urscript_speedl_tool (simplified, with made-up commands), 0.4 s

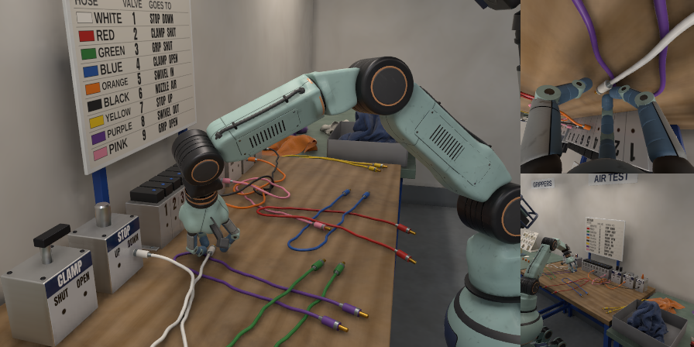R -115 440 890, -2 89 46, -100 -4 2, 20, tips 0 -33 146, 7 8 146, -9 5 147. Base. Camera 461, 0 30 95, 100 1 0

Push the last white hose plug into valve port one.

speedl(in_tool([0.008, 0.024, 0.006, 0.09, 0.04, 0.18]), a=5)
rq_move(218)
set_thumb([0.000, 0.000, 0.000])
set_index([0.000, 0.000, 0.000])
set_middle([0.000, 0.000, 0.000])
set_base([0.000, 0.000, 0.000])
